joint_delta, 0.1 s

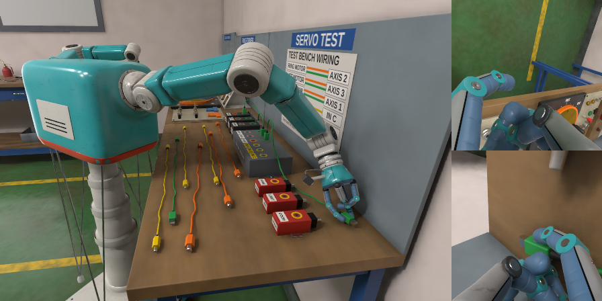R joints 26 108 -77 80 77 -61 -10, 134 -843 849, -42 -53 -74, 88 -2 -48, 0, tips 0 26 79, 18 0 126, 0 19 126, 15 0 93. L joints 86 71 -68 115 70 -108 -22, 484 359 1030, 32 47 -82, -25 88 41, 0, tips 0 -26 79, 25 0 123, 0 -25 124, 15 0 92. Torso joints 400. Base. Camera -492 -868 1256, 78 49 -39, 54 -84 0

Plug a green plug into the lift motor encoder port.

R521514521508532450497500t500497506i489501496m500488495r504500491 Lt500502505i500500500m500500500r503500492 B500500500
